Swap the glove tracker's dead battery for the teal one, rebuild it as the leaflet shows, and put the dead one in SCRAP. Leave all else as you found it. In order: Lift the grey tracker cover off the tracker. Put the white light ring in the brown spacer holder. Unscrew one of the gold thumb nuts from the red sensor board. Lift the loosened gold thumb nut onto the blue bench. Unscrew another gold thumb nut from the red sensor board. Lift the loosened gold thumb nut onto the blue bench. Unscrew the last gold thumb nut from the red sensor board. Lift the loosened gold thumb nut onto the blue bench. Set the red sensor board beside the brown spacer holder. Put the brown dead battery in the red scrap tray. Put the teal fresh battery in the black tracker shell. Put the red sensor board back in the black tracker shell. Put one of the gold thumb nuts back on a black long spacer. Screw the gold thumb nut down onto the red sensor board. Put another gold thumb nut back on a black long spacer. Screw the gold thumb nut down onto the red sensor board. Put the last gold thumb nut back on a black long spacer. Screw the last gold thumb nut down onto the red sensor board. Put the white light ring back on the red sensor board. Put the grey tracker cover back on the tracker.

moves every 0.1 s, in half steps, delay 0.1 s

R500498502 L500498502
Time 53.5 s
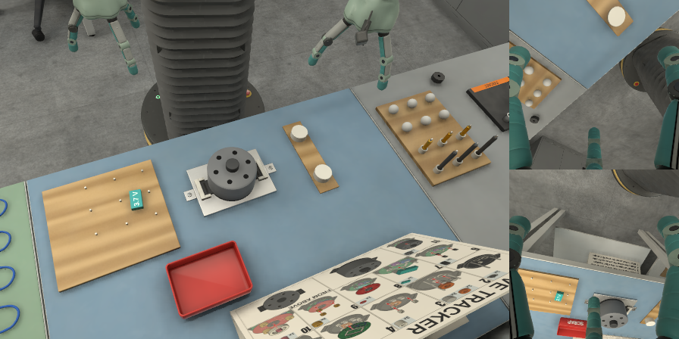C559 R438638406500600500599500513142t500418647i571541647m429541647e371598420 L561625393500600500401500487142t500582647i571459647m429459647e592582454

B502498502
B509491507
B518483514
L492498495 B527474522
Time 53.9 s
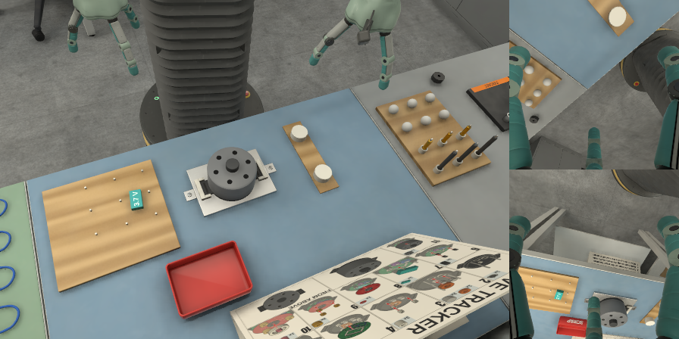C559 R438637402500600500599500515142t500418647i571541647m429541647e370598413 L561625392499600500401499485142t500582647i571459647m429459647e590583452

B535467528
B541462532
B545459535
B548456538
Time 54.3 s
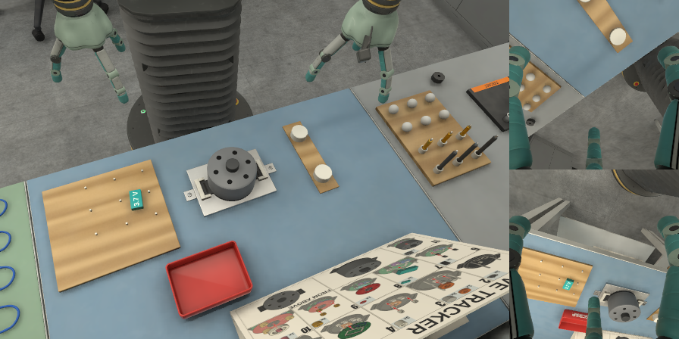C559 R434638380500600500597500524142t500418647i571541647m429541647e367598386 L558625380500600500403500476142t500582647i571459647m429459647e582582444

B549456539
B547457537
B543460534
B538464530
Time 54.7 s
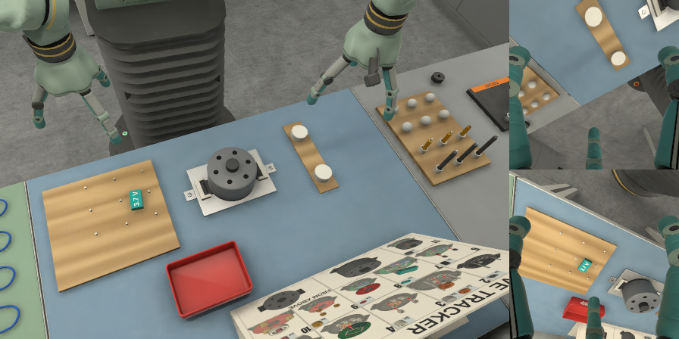C559 R434639354500600500594500534142t500418647i571541647m429541647e367598353 L557625368500600501406500466142t500582647i571459647m429459647e575582435

B532470525
B524478519
B514487512
B505495505
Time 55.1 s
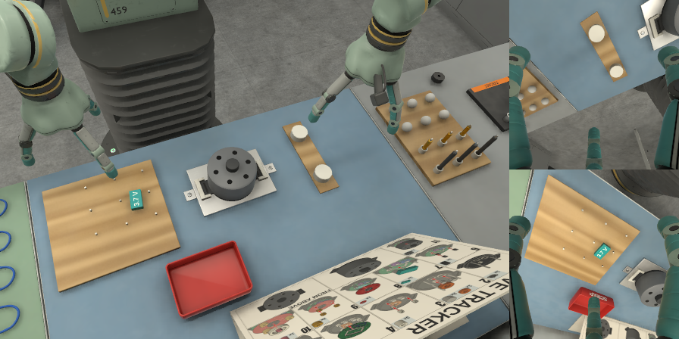C559 R435639340500600501592500540142t500418647i571541647m429541647e368598335 L557625361500600501408500460142t500582647i571459647m429459647e571582430

hold
hold
hold
hold
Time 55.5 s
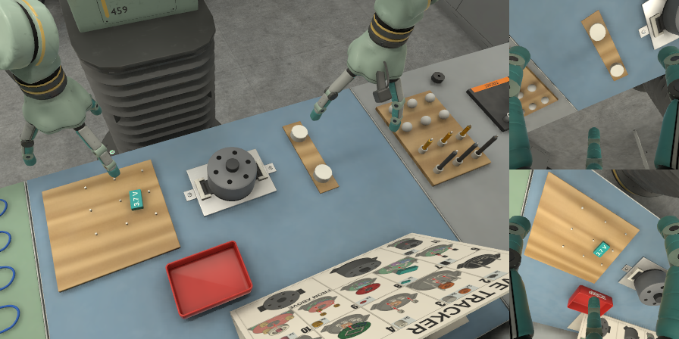C559 R435638341500600500592500540142t500418647i571541647m429541647e368598335 L557625363500600500408500460142t500582647i571459647m429459647e571582430

hold
hold
hold
hold
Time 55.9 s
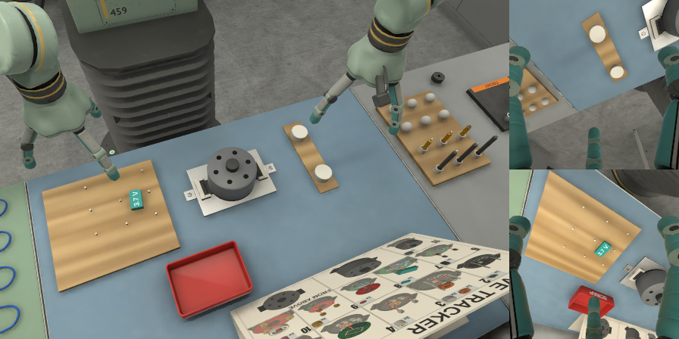C559 R435638340500600500592500540142t500418647i571541647m429541647e368598335 L557625362500600500408500460142t500582647i571459647m429459647e571582429

Lt500492503i496502502m504502502
Lt500463510i487506506m512507506
Lt500431507i466516510m532519510
Lt500408489i448526507m550530507
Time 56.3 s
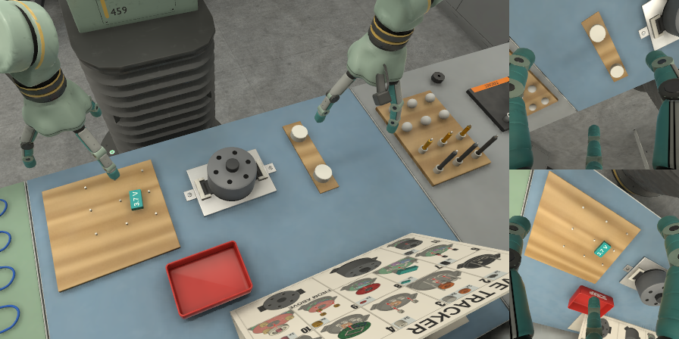C559 R435638341500600500592500540142t500418647i571541647m429541647e368598335 L557625362500600500408500460125t500561654i564462650m435462650e571582430

L498498502t500421476i458521504m540524504
Lt500453478i475513500
Lt500482488
Lt500495496i492504498m508504498
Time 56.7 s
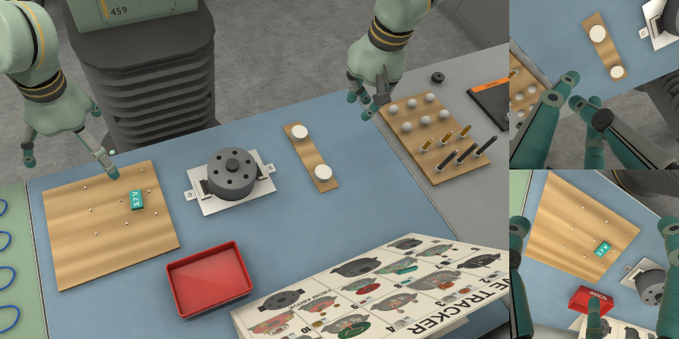C559 R435638341500600500592500540142t500418647i571541647m429541647e368598335 L557625362500600500408500460036t500471634i519485656m479489656e571582429

Lt500504502i491506491m509505491
Lt500518511i493507474m508504474
Lt500525512i499505459m503501459
Lt500524510i508499462m494496463
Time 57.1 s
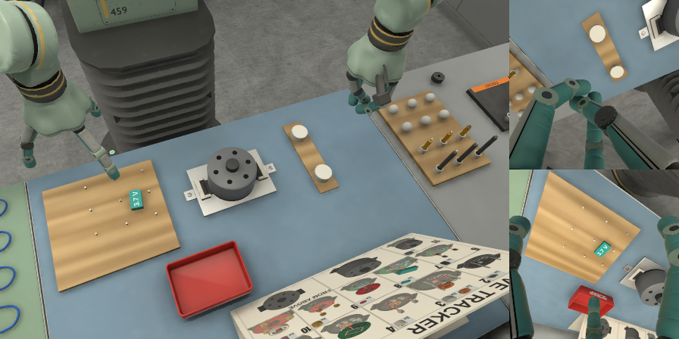C559 R435638341500600500592500540142t500418647i571541647m429541647e368598335 L557625362500600500408500460011t500479639i508494640m491495640e571582429

Lt500519509
Lt500512506i501497490m499497490
Lt500504501i502498497m498498497
Rt500501500i499500500m501500500 Lm499499498
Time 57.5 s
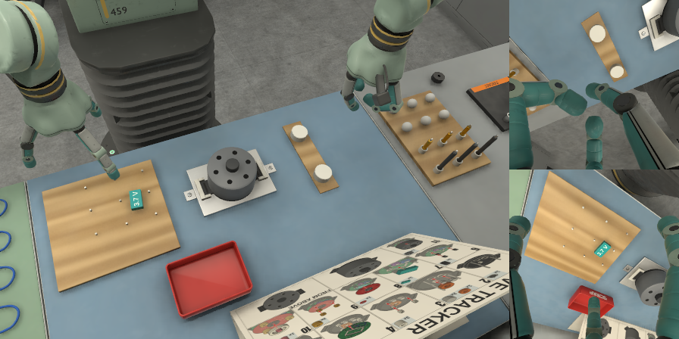C559 R435638341500600500592500540142t500418647i571541647m429541647e368598335 L557625362500600500408500460009t500498646i516491610m485491611e571582429

R512500503t500509500i492496500m508496500 L488504501497500506500i501499498
R530502505t500512500i490494500m510494500 L472512499492500515500
R559506510t500511500i491494500m509494500 L452524497489500525500
R587510513t500508499i491495499m509495499 L438534497484500535500
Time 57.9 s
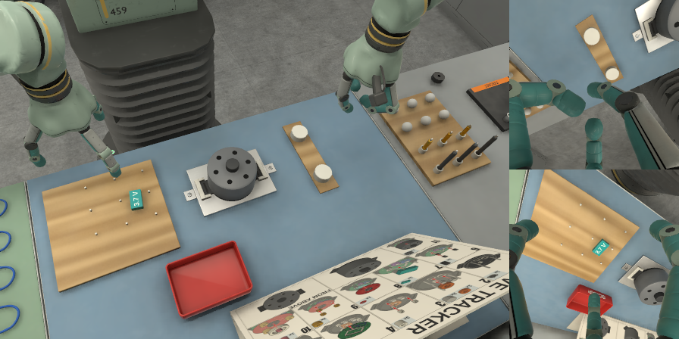C559 R440639341500600500592500540125t500430647i561535647m439535647e373598334 L553627361493600497409492460010t500500646i516490608m484490609e572586430

R609512518t500506500i491495500m509495500 L430538497482500540500
R621512519t500505500i491495500m509495500 L428540496481500542500
R624512521t500506500i490494500m510494500 L426540496481500542500
R622514521t500507500i490494500m510494500 L424542496481500542500
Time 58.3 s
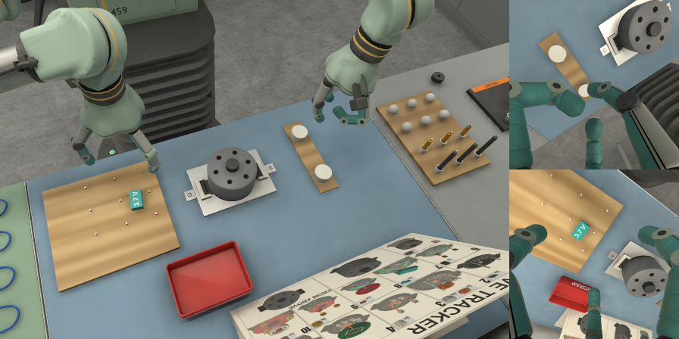C559 R457641343499600500592500540107t500436647i552530647m448530647e388599332 L542634360472595488413470462010t500500646i516490608m484490609e575596432

R623514519t500508500i496498500m504498500 L426546496481500544500
R623514519t500508500i496498500m504498500 L430552497481500544500
R623516519t500508500 L442562498481500544500
R623516519t500501500i492495499m508495499 L456572497481498542500
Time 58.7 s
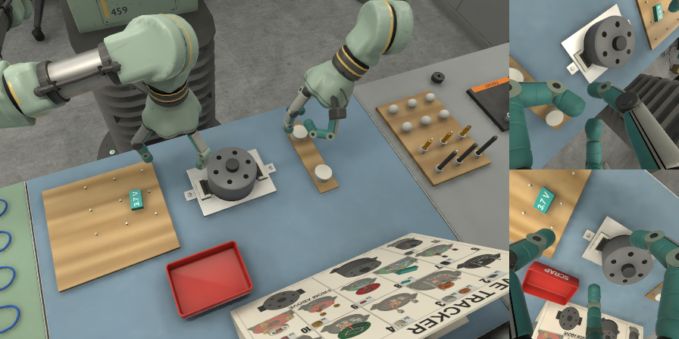C559 R482644347499600501592501540088t500447647i544526647m456526647e415600335 L528644359446581477426441468010t500500646i516490608m484490609e578616437

R617522519t500514499i476486495m524486495 L472582499479498542500
R605528517t500501500i499499500m501499500 L484586500479500542500
R577534512t500501500i507504501m493504501 L494578503482500536500
R542536506 L498562502487500529500
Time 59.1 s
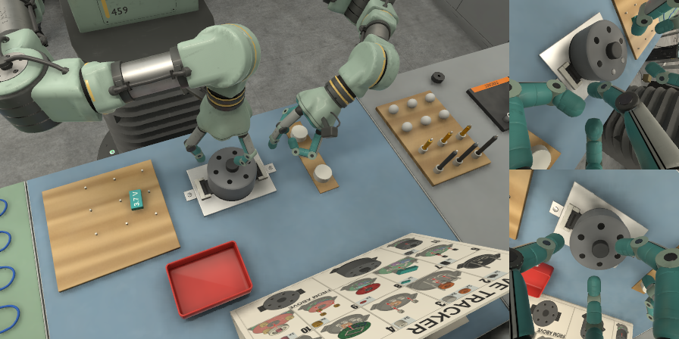C559 R502649350499600501592501540073t500451647i537521646m463521646e433602341 L524658358428562469443422475010t500500646i516490608m484490609e578632445

R514528501i507504500m493504500 L498540502492500519500
R498516500
L496504502498500504500
L498498502
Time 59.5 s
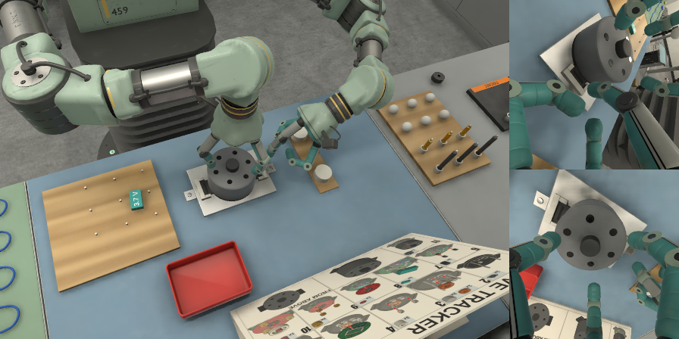C559 R503653350500600500592500540084t500450647i543525646m457525646e434604342 L524663358423554467450416478010t500500646i516490608m484490609e577637448

hold
hold
hold
R496496502
R494494501 L494494501
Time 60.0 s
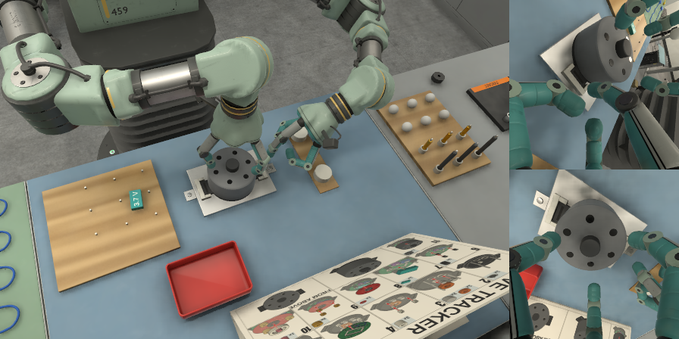C559 R504653350500600500592500540084t500450647i544525646m456525646e434604342 L524663359423554466450416479010t500500646i516490608m484490609e577637448

hold
hold
hold
hold
R496510500t500491500i507504500m493504500 L488508495
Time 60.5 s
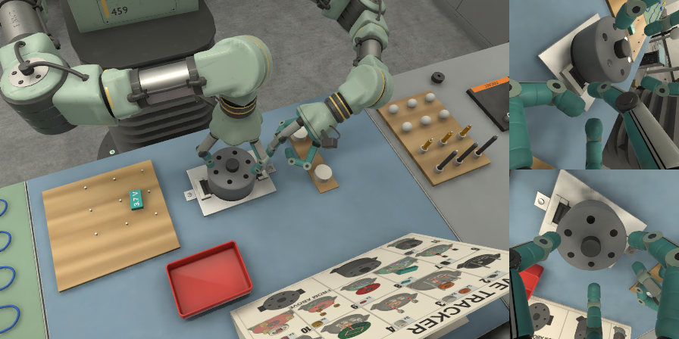C559 R503653350500600500592500540084t500450647i544525646m456525646e434604342 L523663359423554466450416479010t500500646i516490608m484490609e577637448

R494522497t500483500i514508500m486508500 L479522490
R492536497t500481500i516509500m484509500 L469540485
R494540495 L469548485
R496546498 L477544489
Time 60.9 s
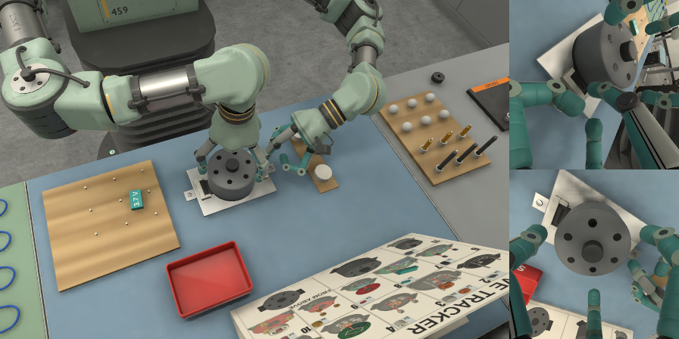C559 R503658349500600500592500540120t500431647i558534647m442534647e433608341 L520668356423554466450416479010t500500646i516490608m484490609e575640446

R498546500 L486532497
R496542502 L494518499
R496532502498502500500 L496514502
R496518502 L496510500
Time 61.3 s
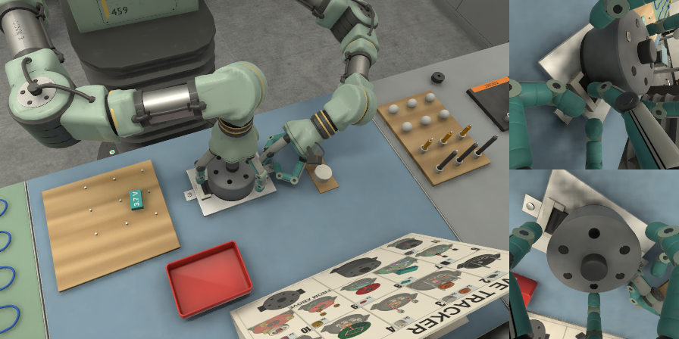C559 R503665349500600500592500540123t500430647i560535647m440535647e433612341 L518673355423554466450416479010t500500646i516490608m484490609e574643445

R498506502 L496510500
R498500502500500500500
hold
L498502502
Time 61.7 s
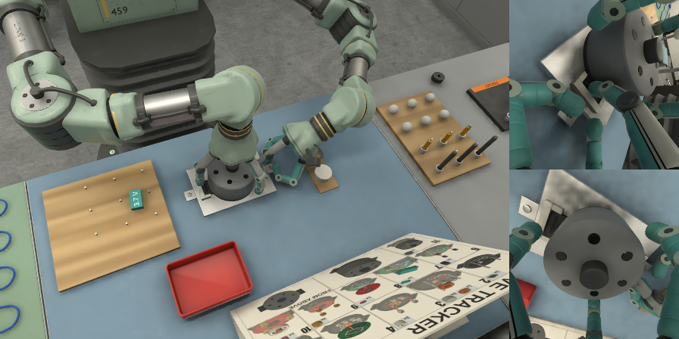C559 R502667349500600500592501539123t500430647i560535646m440535647e433614341 L518675355423554466450416479010t500502647i516490608m484490609e574644445

hold
hold
Rt500507500i495497500m505497500 Lt500497499
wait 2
Ri495497500m505497500 Lt500496499
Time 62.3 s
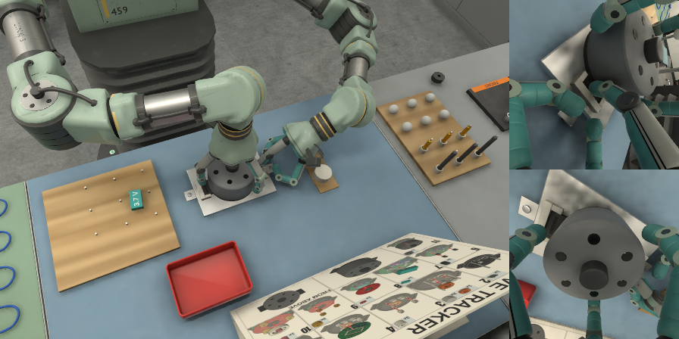C559 R502667349500600500592501539112t500436647i556532646m444532646e433614341 L518675355423554466450416479010t500501647i516490608m484490609e574644445

Ri495497500m505497500
Rt500501500i495497500m505497500 Lt500496498
Rt500502500i495497500m505497500 Lt500496498
Rt500504500i495497500m505497500
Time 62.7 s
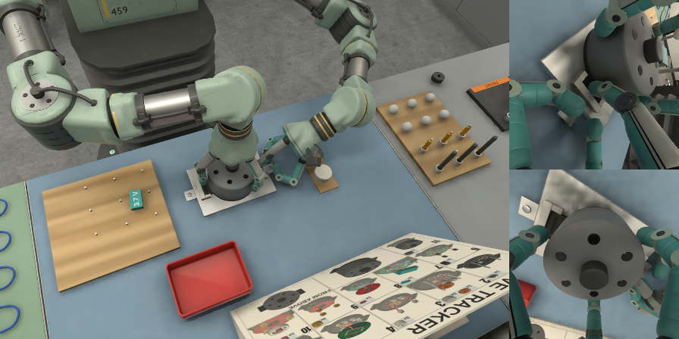C559 R502667349500600500592501539104t500438647i551529646m449529646e433614341 L518675355423554466450416479010t500501648i516490608m484490609e574644445

Rt500504500i499500500m501500500 Lt500496498
Rt500504499
Rt500499499i499500500m501500500 Lt500495497
Rt500506500i489494500m511494500
Rt500513501i480488499m520488499
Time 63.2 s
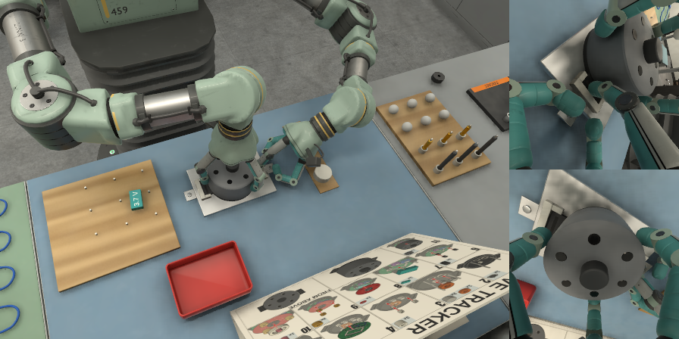C559 R502667349500600500592501539102t500440646i551529646m449530646e433614341 L518675355423554466450416479010t500501647i516490608m484490609e574644445

Rt500520500i473484497m527484497
Rt500519499
Lt500495497
Ri475486497
hold
Lt500494497
hold
R498494500
R498488500
R498476500
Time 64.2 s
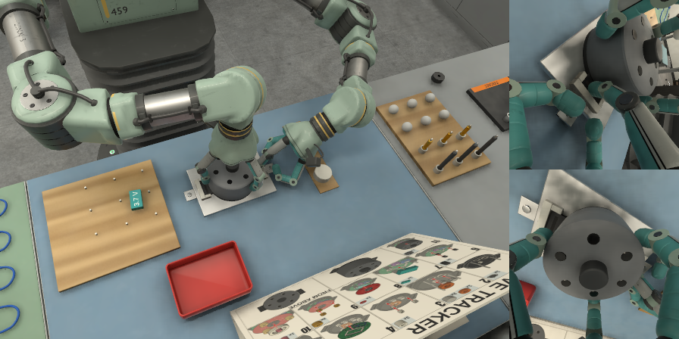C559 R503667349499600500592501539098t500442647i549528647m451528647e433614341 L518675355423554466450416479010t500501647i516490608m484490609e574644445

R498464502e506486503
R498442502 Le498502496
R498420502 Lt500494496
R481410490 L502494502
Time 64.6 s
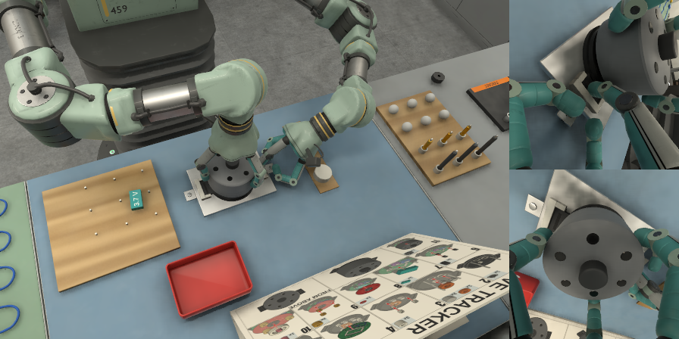C559 R502662349500600500592501539098t500442647i549527647m451528647e433611341 L518674355423554466450416479009t500500647i516490608m484490609e573643445

R451416469 L506476505
R421442445 L515454510503508492500t500494497
R401472433 L527434515506522481500
R391494428i474488497 L540432522509538469500t500501501
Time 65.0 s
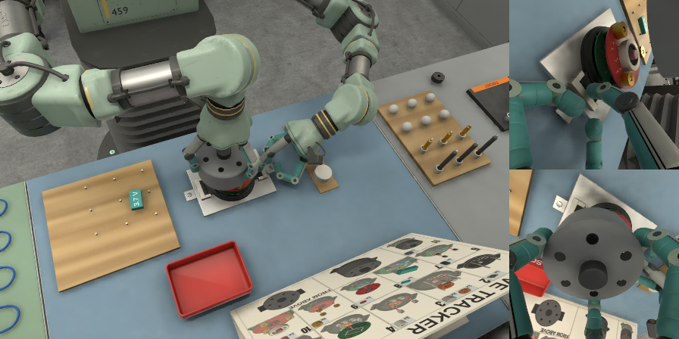C559 R494648342500600499592500539098t500442647i549527647m451529647e423601337 L520670356423556469448417479012t500495644i516490608m484490609e575639444

R387504426 L551442528510548461500t500504503
R387508424 L560458537509554457500t500505503
R389510426 L568472541507556454500
R389510426 L570482546503556452500
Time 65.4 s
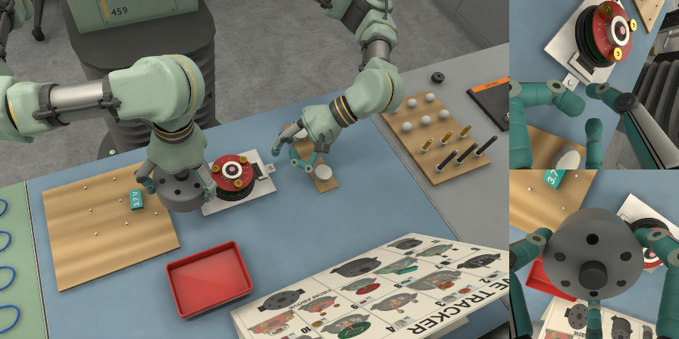C559 R475649329500600500592500539098t500442647i548528647m451528647e403602332 L529662362433574492427432493010t500499646i516490608m484490609e576624436

R389510426 L569488548499556454500
R387508426 L569490548495556453500
R389508426 L569492548491556455500
R389512426 L569492548487556454500
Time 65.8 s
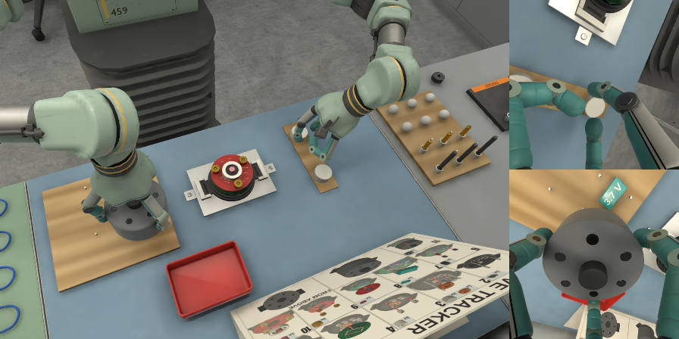C559 R458651318500600500592500539098t500442647i548528647m451529647e390602332 L541661369453588508414452517010t500500647i516490608m484490609e577614434

R391518426 L569494550483556456500
R401534433 L569492550480556458500
R419558447 L567492549476556461500
R447568466 L560494545477548467500
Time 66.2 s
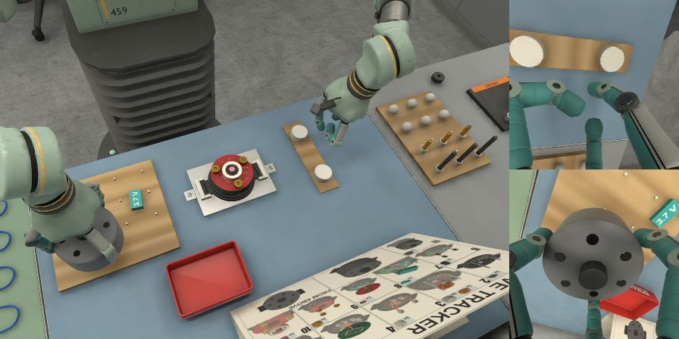C559 R440654305500600500592500539098t500442647i548528647m451529647e375603333 L554660377481598510416478550010t500500647i516490608m484490609e579606441

R472566483 L549496535480538476500
R490548495 L532496524488524485500
R498534500 L515496514
R500520502 L503498506498504496500
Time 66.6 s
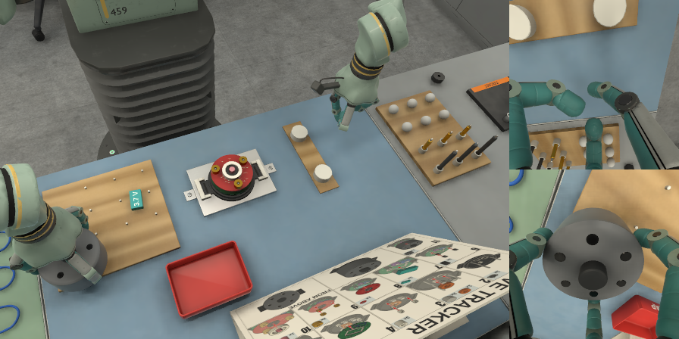C559 R433667300500600500592500539098t500442647i548528647m451529647e371611334 L565660384499600500430500572010t500500647i516490608m484490609e581604453

hold
hold
hold
hold
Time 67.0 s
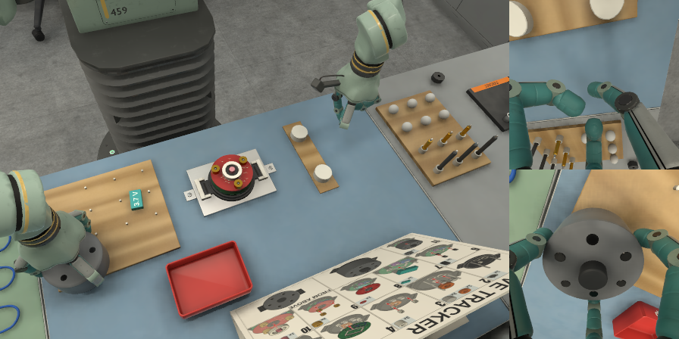C559 R433669300500600500592500539098t500442647i548528647m451529647e371612334 L565660384501600500431500572010t500500647i516490608m484490609e582604453

Ri474489496m525484496
hold
L500498502
R500498502
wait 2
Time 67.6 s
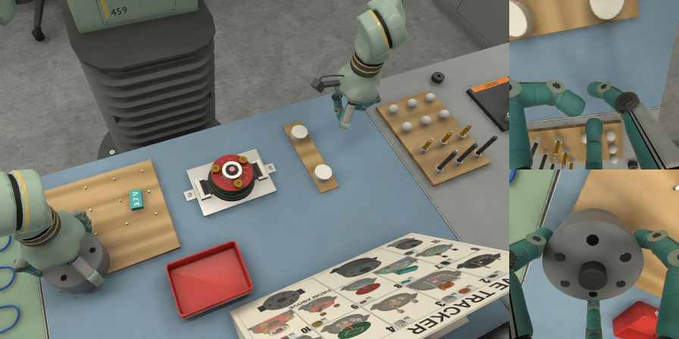C559 R433669300500600500592500539098t500442647i547528647m450528646e371612334 L565660384501600500431500572010t500500647i516490608m484490609e582604453

Ri476488497m527485497
hold
Rt500514499i482491498m520489498
Rt500505500i494497500m507496500
Rt500499500i501500500m499500500
Rt500498500i502501500m498501500
Rt500497500i502502500m497501500
Rt500496500i503502500m497502500
Rt500493500i507504500m494504500
Rt500495500i507503500m496503500
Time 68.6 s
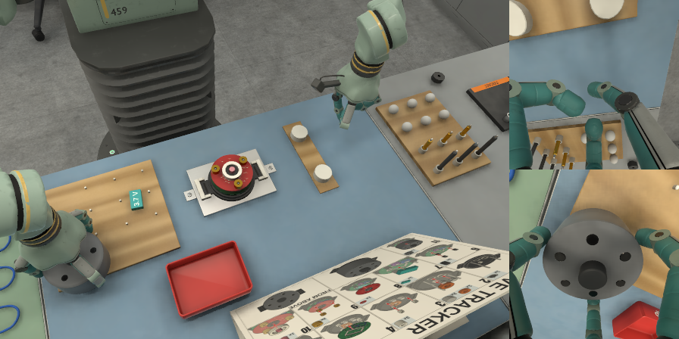C559 R433669300500600500592500539105t500438647i550530647m446530647e371612334 L565660384501600500431500572010t500500647i516490608m484490609e582604453

Rm498502500
hold
hold
hold
hold
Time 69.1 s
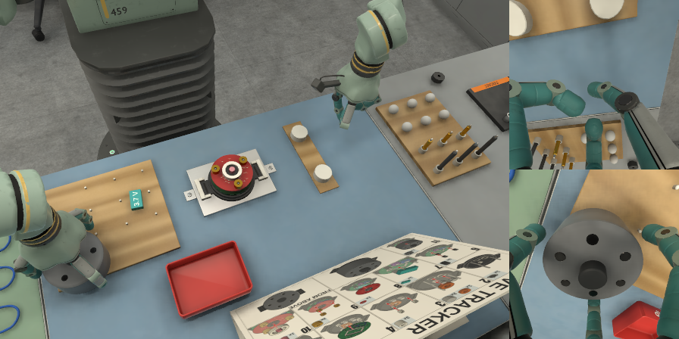C559 R433669300500600500592500539116t500434647i557533647m443533647e371612334 L565660384501600500431500572010t500500647i516490608m484490609e582604453

hold
R498494502
R498476502
R502454504
R513428511500496500500
R530416523500490500500
